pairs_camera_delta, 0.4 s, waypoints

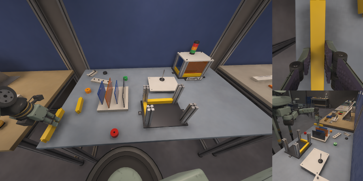R -439 163 474, -2 58 82, 100 -6 6, 22. Base. Camera 500, 0 -71 -70

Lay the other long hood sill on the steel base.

position x=+1 y=-19 z=-18 rotation rx=+0.0 ry=+0.1 rz=+0.0 grip=-10 | base forward=+0 left=+0 turn_left=+0.0
